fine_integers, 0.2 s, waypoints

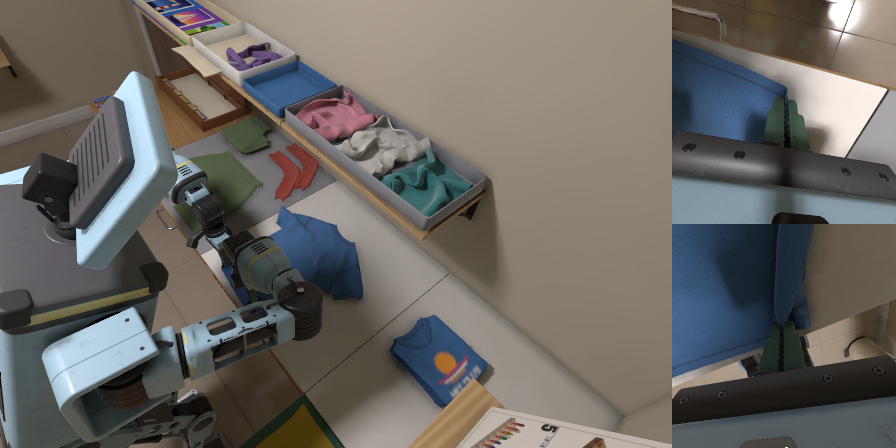R 381 -62 800, -7 -20 -98, -7 -98 20, 3. L 386 120 786, -5 -24 -97, 0 97 -24, 3. Base. Camera 164 -658 1831, 44 49 -75, 77 -64 3
38058,-6164,79965,29340,-1131,-924,259,38623,12033,78636,-97,-30680,3756,301,0,0,0

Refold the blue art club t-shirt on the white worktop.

37968,-6641,81039,29536,-997,-963,195,38624,12023,78638,-98,-30680,3768,122,-2,-1,0
